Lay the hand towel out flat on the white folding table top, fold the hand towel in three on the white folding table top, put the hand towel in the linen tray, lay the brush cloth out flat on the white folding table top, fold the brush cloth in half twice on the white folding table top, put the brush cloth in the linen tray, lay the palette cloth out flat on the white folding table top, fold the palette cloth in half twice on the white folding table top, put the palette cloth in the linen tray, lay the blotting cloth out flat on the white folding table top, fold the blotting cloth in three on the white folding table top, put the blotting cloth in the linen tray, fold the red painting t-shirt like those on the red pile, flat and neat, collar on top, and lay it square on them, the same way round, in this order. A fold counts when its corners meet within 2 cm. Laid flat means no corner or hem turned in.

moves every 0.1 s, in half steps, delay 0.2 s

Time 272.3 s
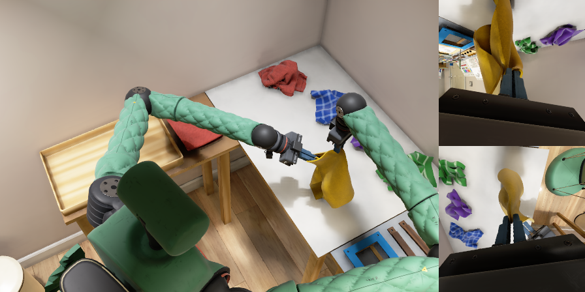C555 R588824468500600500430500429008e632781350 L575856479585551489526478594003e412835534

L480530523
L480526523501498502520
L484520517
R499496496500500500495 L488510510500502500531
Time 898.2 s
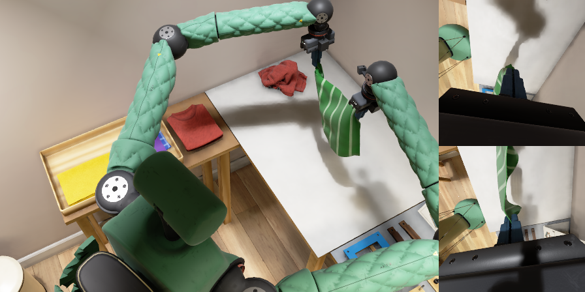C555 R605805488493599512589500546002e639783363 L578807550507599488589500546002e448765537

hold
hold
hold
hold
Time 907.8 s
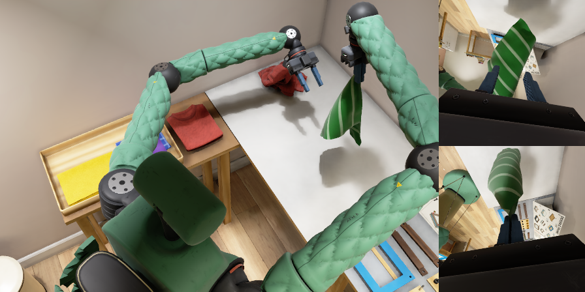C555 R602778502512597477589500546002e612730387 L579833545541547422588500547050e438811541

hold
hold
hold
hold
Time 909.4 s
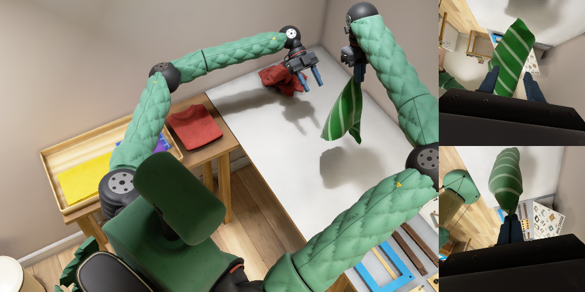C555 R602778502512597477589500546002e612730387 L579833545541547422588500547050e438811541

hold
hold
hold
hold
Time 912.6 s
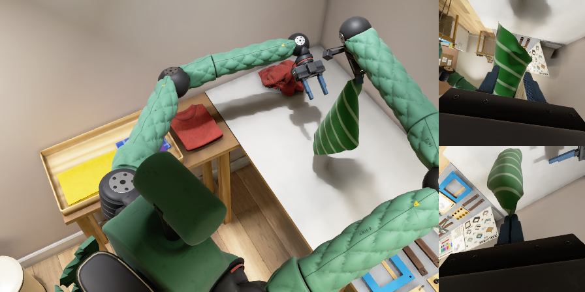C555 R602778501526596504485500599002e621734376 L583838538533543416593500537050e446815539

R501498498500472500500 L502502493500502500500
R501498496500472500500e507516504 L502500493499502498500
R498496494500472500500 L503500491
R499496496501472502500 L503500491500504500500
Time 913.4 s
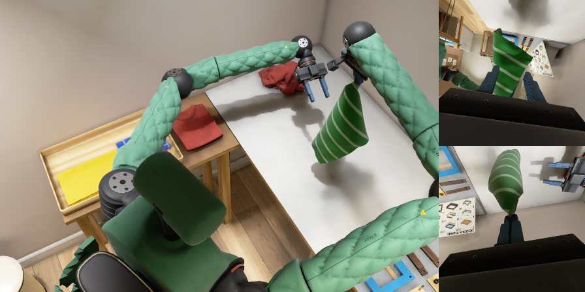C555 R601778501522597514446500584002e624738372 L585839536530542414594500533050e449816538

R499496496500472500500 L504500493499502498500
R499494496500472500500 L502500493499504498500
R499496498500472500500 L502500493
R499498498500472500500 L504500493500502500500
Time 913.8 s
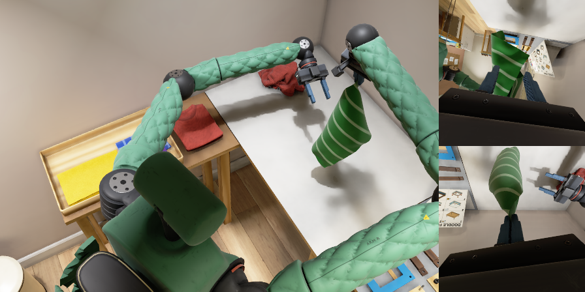C555 R601778501519597518430500571002e626740370 L585840535528541413595500531050e450817538

R499498496501472502500 L503502491500502500500
R501498496501472502500e506520507 L502500491500504500500
R501496496500472500500 L502500493
R499494496500472500500 L502500491498502501500
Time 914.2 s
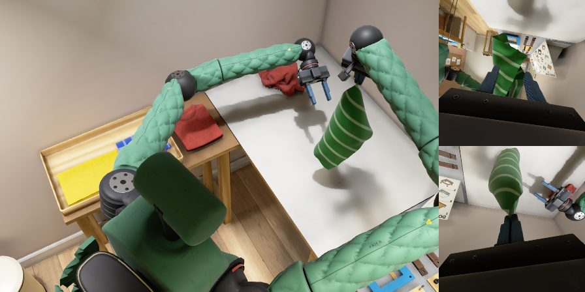C555 R601778501514597522417500556002e628743368 L586841534527540413596500529050e452818537

R497496497500472500500 L500500492498502499500
R499498498502472499500 L500500494
R499498498500472500500 L502500493500504500500
R501496496500472500500e503518511 L504500493
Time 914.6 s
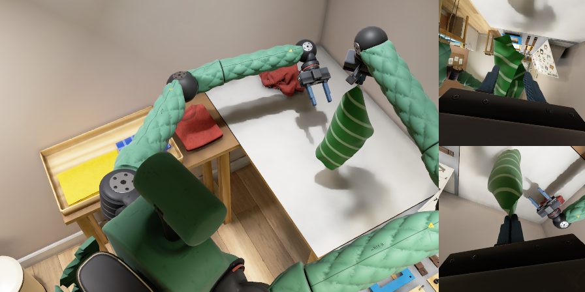C555 R601778501510597524407500537002e629745367 L586841533525539412596500527050e453819537

R499494496500472500500 L504500493500502500500
R499496496500472500500 L500500494499502498500
R498498499500472500500 L500500494498504499500
R498498499500472500500 L502500493
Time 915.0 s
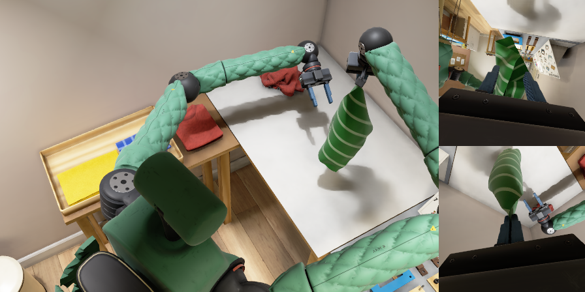C555 R602777501505597526401500517002e631748366 L587842532524539411597500526050e455819536

R499496496500472500500 L504502493500502500500
R499496496500472500500e502518514 L502502493500502500500
R497496497500474500500 L502500491
R497496497500484500500 L500498494500502500500
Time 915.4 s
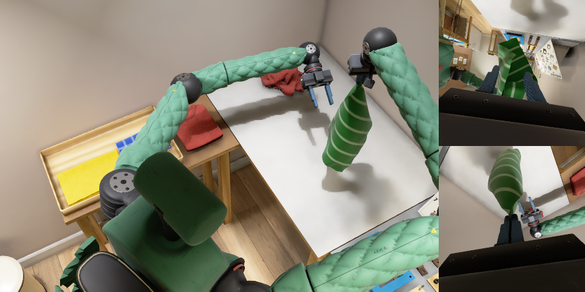C555 R602778501499597526400500497002e632751366 L588843531522538410597500524050e456820535

hold
hold
hold
hold
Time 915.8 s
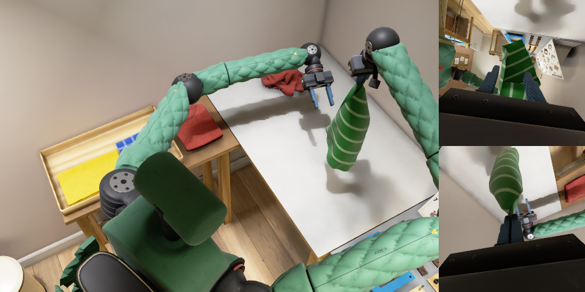C555 R602777501497597526401500487002e632752366 L588843531521538410597500522050e457820535

hold
L498498499
hold
hold
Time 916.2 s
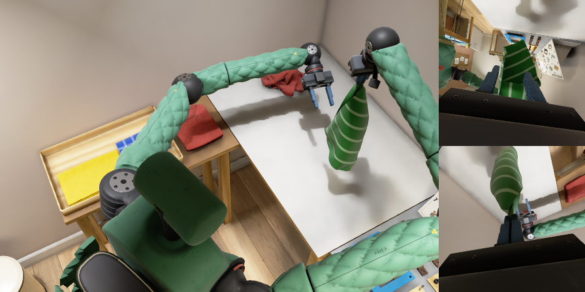C555 R602777501497597526401500487002e632752366 L588843531521538410597500522050e457820535

L498496499
hold
hold
hold
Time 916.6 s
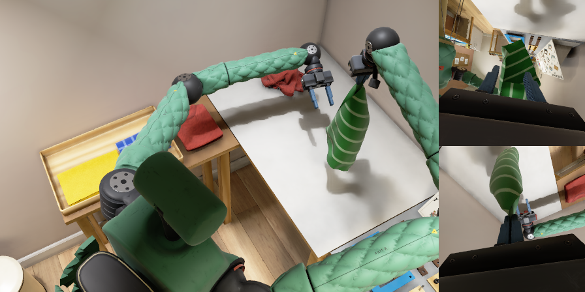C555 R602777501497597526401500487002e632752366 L588843531521538410597500522050e457820535

hold
hold
hold
hold
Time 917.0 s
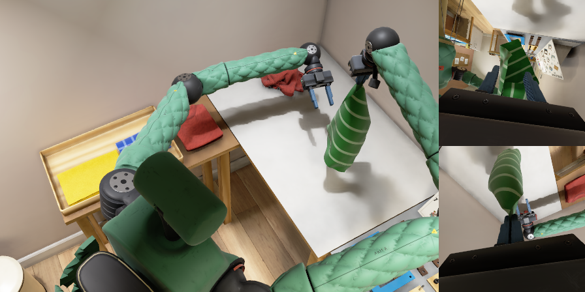C555 R602777501497597526401500487002e632752366 L588843531521538410597500522050e457820535

hold
hold
hold
hold
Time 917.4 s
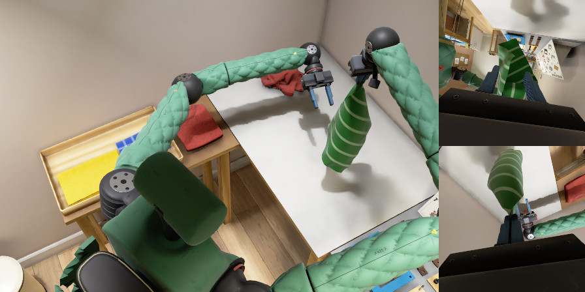C555 R602777501497597526401500487002e632752366 L588843531521538410597500522050e457820535

hold
hold
hold
hold
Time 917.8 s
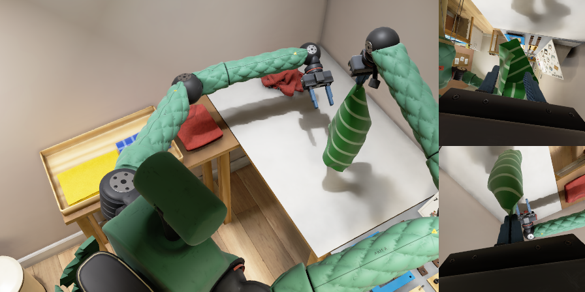C555 R602777501497597526401500487002e632752366 L588843531521538410597500522050e457820535

hold
hold
hold
hold
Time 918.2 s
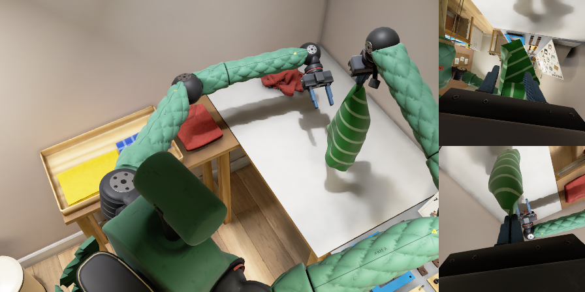C555 R602777501497597526401500487002e632752366 L588843531521538410597500522050e457820535

hold
hold
hold
hold
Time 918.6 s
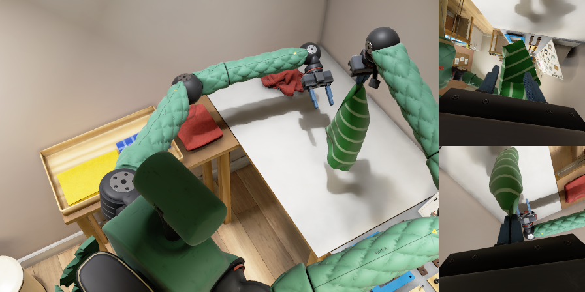C555 R602777501497597526401500487002e632752366 L588843531521538410597500522050e457820535

hold
L497506478500500500503
L497514457500500500495
L498518451
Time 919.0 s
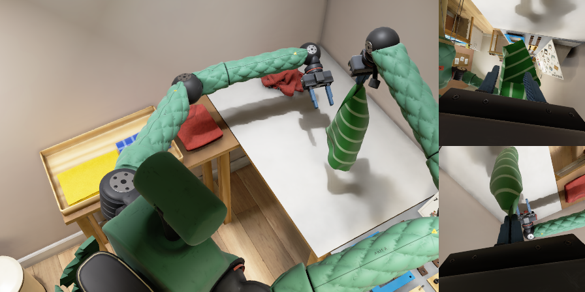C555 R602777501497597526401500487002e632752366 L588844531521538410597500523050e457820535

L498516451500500500489e507516496
L498514451
L498512451500500500496
L501514449
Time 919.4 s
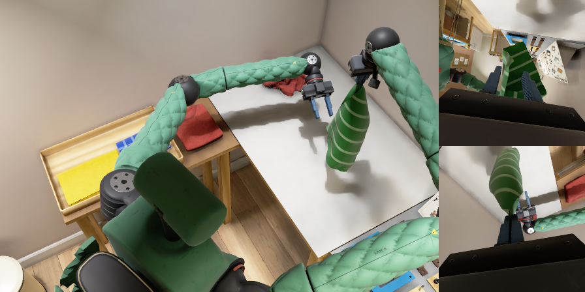C555 R602778501497597526401500487002e632752366 L588848521521538410597501522042e454823535

L506516450500500500496
L510518451
R499498498 L509516453
L504508472
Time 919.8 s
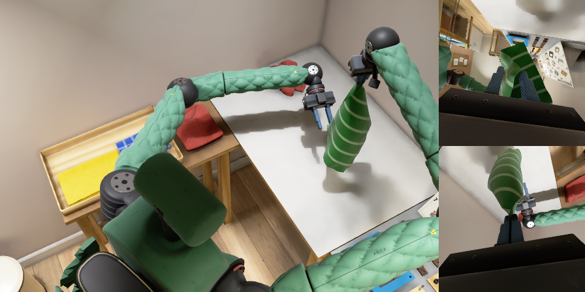C555 R602777501497597526401500487002e632753366 L589852510520538410597501522034e452826535

hold
hold
hold
L499496498
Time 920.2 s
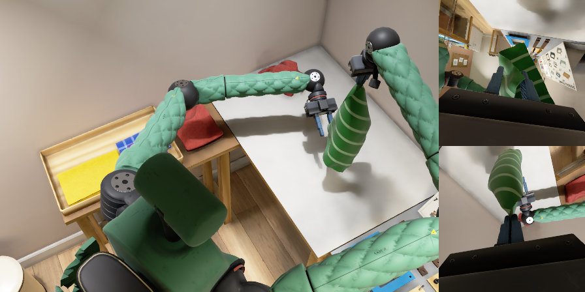C555 R602778501497597526401500487002e632753366 L590854506520538410597501522034e453828535

hold
hold
hold
hold
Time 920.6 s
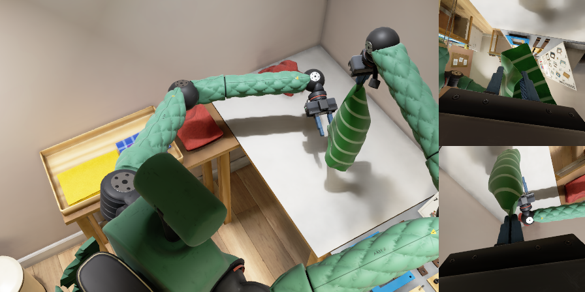C555 R602778501497597526401500487002e632753366 L590854506520538410597501522034e453828535

hold
hold
hold
hold
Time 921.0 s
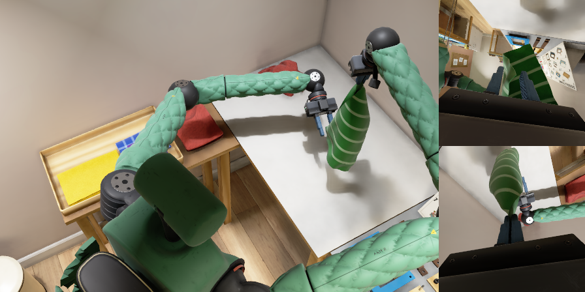C555 R602778501497597526401500487002e632753366 L590854506521538410597501522034e453828535

hold
hold
hold
hold
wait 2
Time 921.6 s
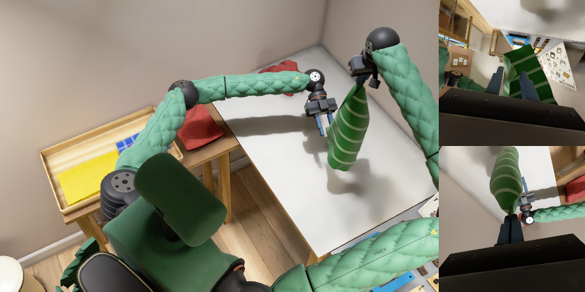C555 R602778501497597526401500487002e632753366 L590854506521538410597501522034e453828535

hold
hold
hold
hold
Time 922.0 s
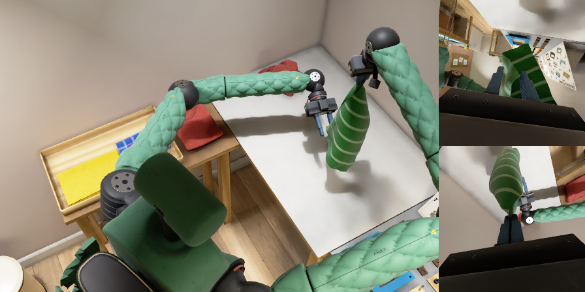C555 R602778501497597526401500487002e632753366 L590854506521538410597501522034e453828535

hold
hold
hold
hold
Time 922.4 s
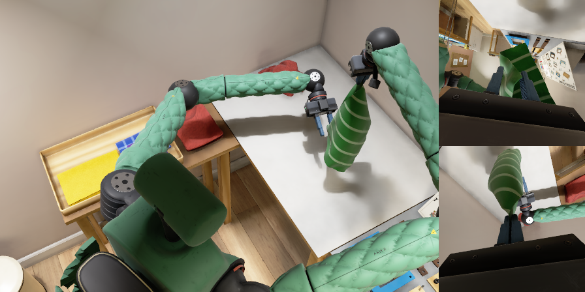C555 R602778501497597526401500487002e632753366 L590854506521538410597501522034e453828535

hold
hold
L498498499500500500493
hold
hold
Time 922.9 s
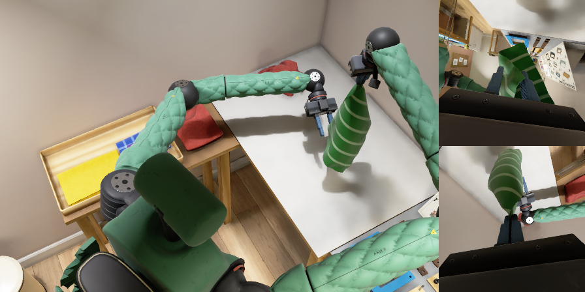C555 R602778501497597526401500487002e632753366 L590854506520538410597501522034e453828535

hold
L499496498499500498494
hold
hold
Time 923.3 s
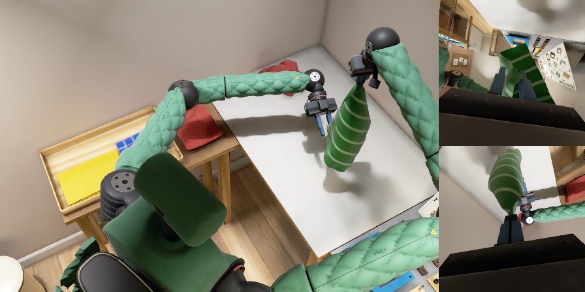C555 R602778501497597526401500487002e632753366 L590854506521538410597501522021e453828535

L498496499502500499493
hold
hold
L499498496500500500495
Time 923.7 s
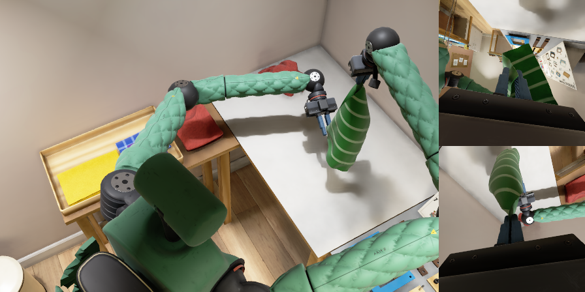C555 R602778501497597526401500487002e632753366 L590854506521538410597500522014e453828535

hold
L499498498500500500497
hold
L498496499500500500506
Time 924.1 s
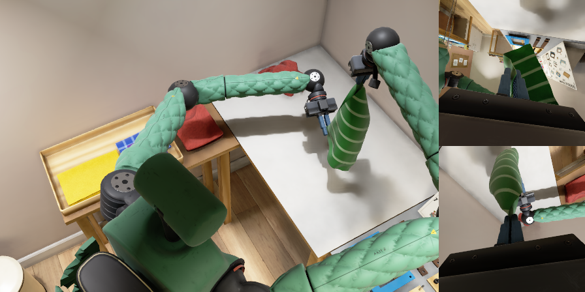C555 R602778501497597526401500487002e632753366 L590854506521538410597500522002e453828535

hold
hold
hold
L499498498500500500495
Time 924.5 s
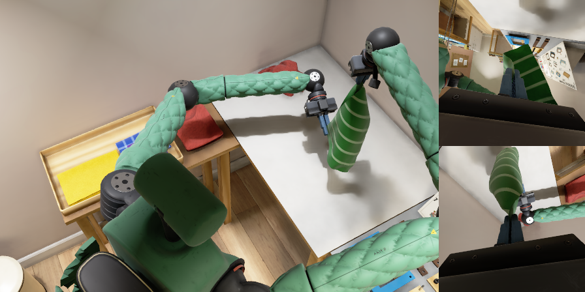C555 R602778501497597526401500487002e632753366 L590854506521538410597500522007e453828535

hold
hold
hold
hold
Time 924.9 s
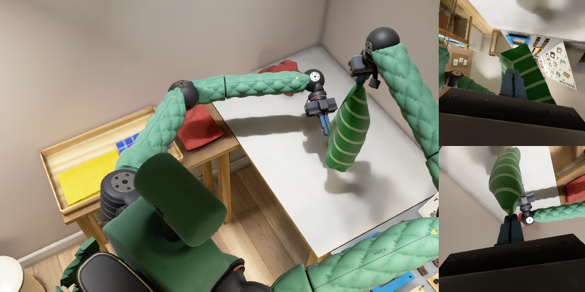C555 R602778501497597526401500487002e632753366 L590854506521538410597500522002e453828535

hold
hold
hold
hold
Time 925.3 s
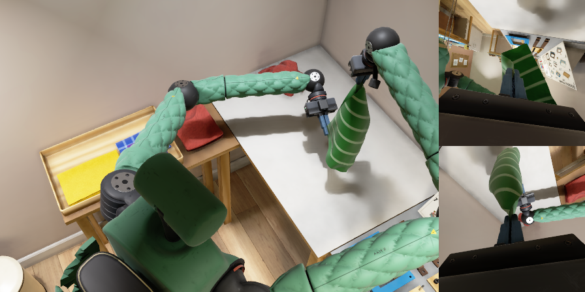C555 R602778501497597526401500487002e632753366 L590854506521538410597500522002e453828535

hold
hold
hold
hold
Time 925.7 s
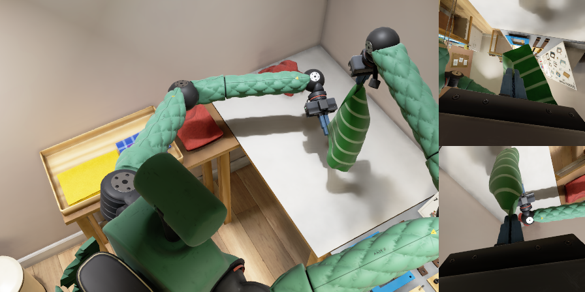C555 R602778501497597526401500487002e632753366 L590854506521538410597500522002e453828535

R499500496500512500500e497500511 L496494501502498501500
R498504494498526501500 L495494506504496501500
R498506494498532501500 L494494508506496500500
R498506494498532501500 L494496508507496502500
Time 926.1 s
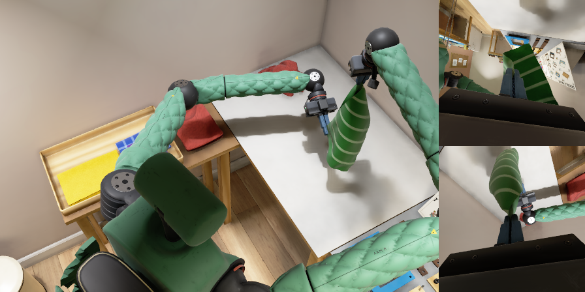C555 R602778501498597525400500493002e632752366 L590853506521539410597500523002e453828535

R500504494498530501500 L496494507
R500504494498532501500e494494514 L496494507505498503500
R501506496498532501500 L496496507507496502500
R501506496498532501500 L495494510506496500500
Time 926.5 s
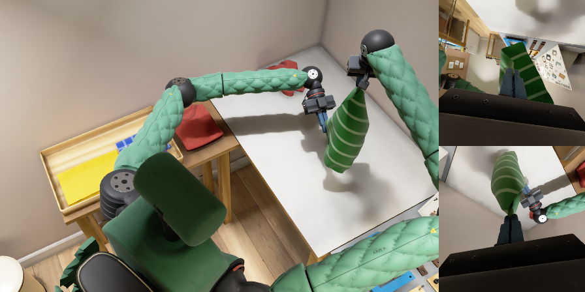C555 R602780500503597524401499516002e632750366 L589853508523542412597500526002e451826536

R499506496498532499500 L495494510506496500500
R499504496498532499500 L497494509504496501500
R501504496498532501500e491496519 L496494507505496503500
R502506493498530501500 L494494508507496502500
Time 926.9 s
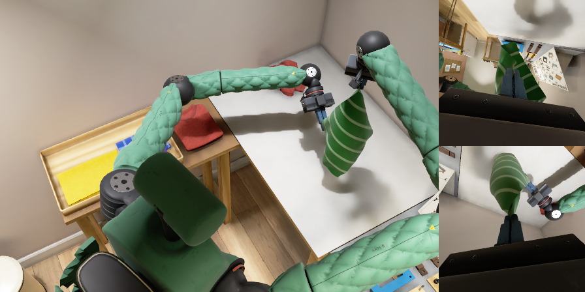C555 R602782499509597521408500539002e631748366 L588852511525546415596500528002e449823537

R500508494498530501500 L495492510507496502500
R500512494498532501500 L495492512507496502500
R502514493499532502500 L494492514509496503500
R502514493499532502500e496504520 L493490517511496503500
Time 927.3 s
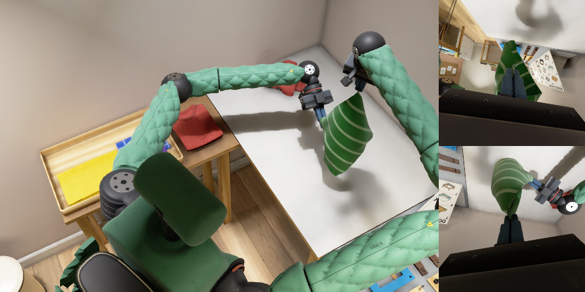C555 R603784499512598517419500559002e629746367 L587852513527550418595500531002e447821538

R502516493499532502500 L493490517512496505500
R500516494499530502500 L493490517512496505500
R500520494499532502500 L493490517514496504500
R500518494499532502500 L493490517514496504500
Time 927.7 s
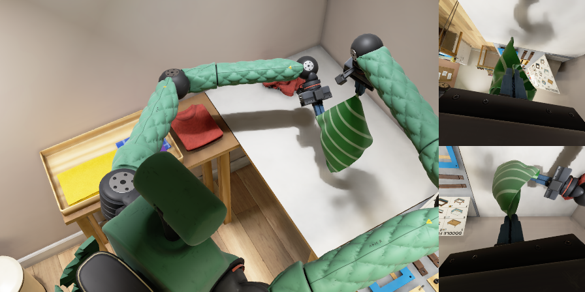C555 R604788498514598513435500576002e629745368 L586851517527557423594501534002e446817539

R500518494499532502500e496508520 L493490517512496505500e511476501
R502518491499530502500 L491490517512496505500
R502518491499532502500 L491488519514496504500
R502518491499532502500 L493490519512496505500
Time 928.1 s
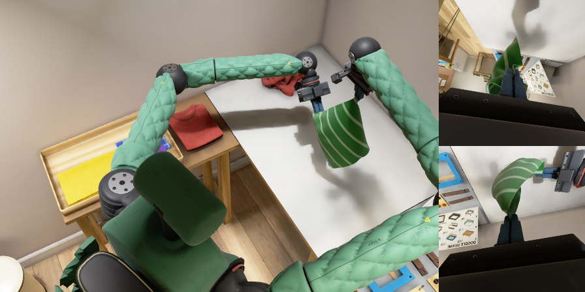C555 R604793498515599508455499589002e629745370 L585849521528564429593501536002e444812540

R503520491499532502500 L493490519512494505500
R504520493499532502500e496510520 L491490519512494505500
R502522491499530502500 L491490519514496504500
R502522491499530502500 L491488519514498506500
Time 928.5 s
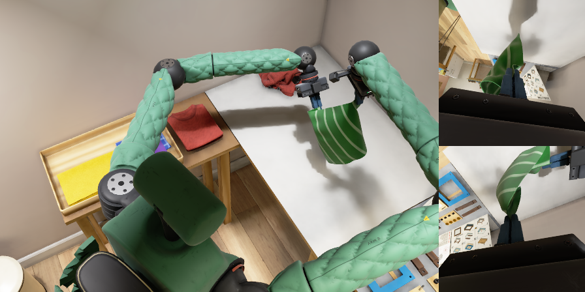C555 R605797496514599504477500597002e629746370 L583847526528572436592500540002e442806541

R503526491501532502500 L494486521514498506500
R503526491501532502500 L494488521515496508500
R502528491501532504500 L492490523515496508500
R502526493501532504500e501516516 L492490523514496506500
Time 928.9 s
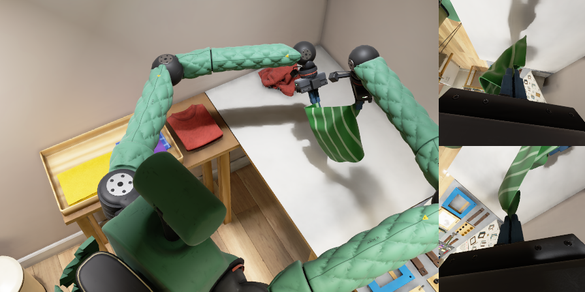C555 R605803495513599500500500600002e629747371 L582846531526579444591500542002e442801541

R504526493501532504500 L492490523517496507500
R502526493501532502500 L492488523517498507500
R502530493501532502500 L492488523515498508500
R502530493501530504500 L494490523515496508500
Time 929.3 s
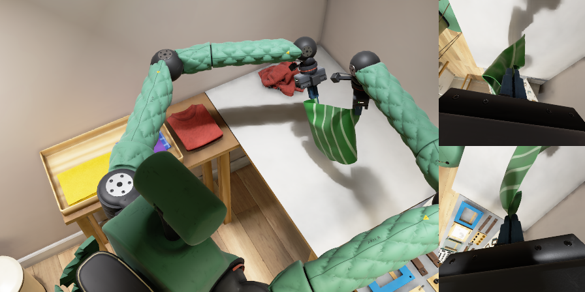C555 R606809495510599498523500597002e630749371 L580844536523586454590500544002e442796541

R502528493501530504500e502522514 L494490521517496507500
R502528493503532503500 L492490521517498507500
R502528493503532503500 L490488524514498506500
R503534491503532503500 L490490524515498508500
